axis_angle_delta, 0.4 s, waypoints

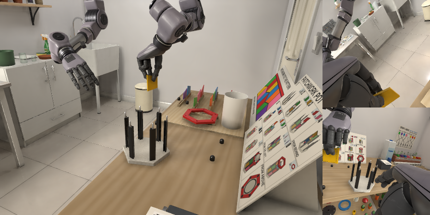R 350 12 183, -16 43 -89, 63 73 24, 96, tips 15 -12 123, 26 105 124, 5 106 125, -16 106 122, -40 102 103. L 265 231 214, 0 0 -100, 28 96 0, 0, tips 15 -38 124, 21 -52 126, 5 -52 125, -12 -43 56, -28 -40 51. Base. Camera 981 570 426, -85 -35 -39, -39 92 2

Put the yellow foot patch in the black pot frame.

right position: 0.0 0.0 0.0; thumb: 0.0 0.0 0.0; index: 0.0 0.0 0.0; middle: 0.0 0.0 0.0; ring: 0.0 0.0 0.0
left position: 0.0 0.0 0.0; thumb: 0.2 -1.7 -0.6; index: -0.1 1.1 -0.4; middle: 0.0 0.6 -0.3; ring: 0.0 0.0 0.0; little: 0.0 0.1 0.1
base: 10.1 -0.1 -0.1
